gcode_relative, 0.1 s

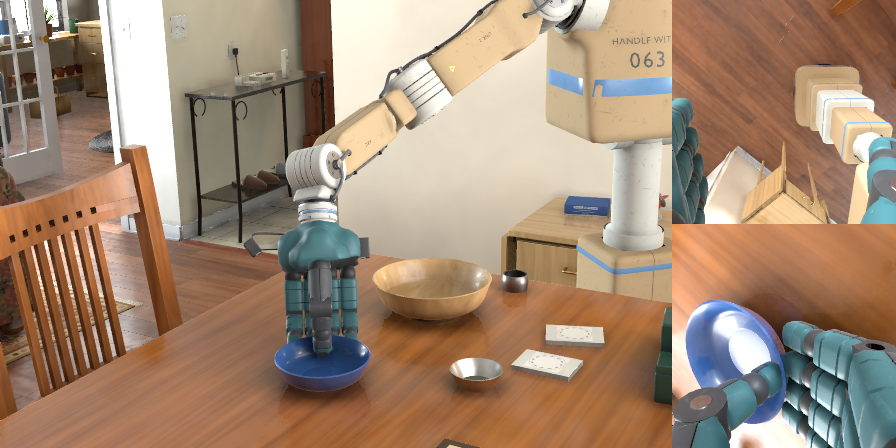R 515 -801 38, 46 -10 -88, -86 18 -47, 0, tips 0 -12 179, 43 9 183, 14 9 183, -14 9 183, -43 9 183. L 284 335 434, 0 1 -100, 0 -100 -1, 156, tips 0 97 180, 43 -93 183, 14 -93 183, -14 -93 183, -43 -93 183. Camera 1868 -1067 641, -93 20 -29, 22 97 -4

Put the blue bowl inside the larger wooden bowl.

T1 G91 G1 X-0.4 Y-0.2 Z11.5 A-0.3 B0.1 C0.5 S0.0
